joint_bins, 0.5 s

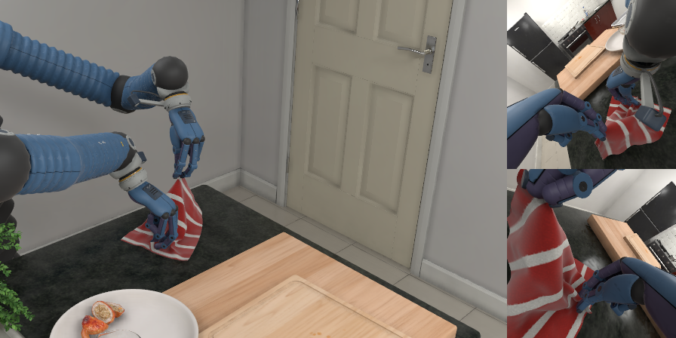R joints 95 42 -116 124 45 -81 114, 607 -154 930, -3 1 -100, 93 -38 -3, 0, tips 14 29 144, 23 43 142, 6 43 143, -9 36 58. L joints 56 27 -54 112 61 -80 19, 642 -34 1048, -10 -7 -99, -63 78 1, 0, tips 15 -34 144, 24 -41 142, 6 -42 143, -10 -36 57. Torso joints 468. Camera 818 -1485 1777, 0 90 -44, 100 2 3

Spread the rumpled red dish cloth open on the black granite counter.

131 132 135 140 133 114 142 0 128 128 128 128 128 128 128 128 128 128 128 128 128 128 128 128 128 128 128 0 128 128 128 128 128 128 128 128 128 128 128 128 128
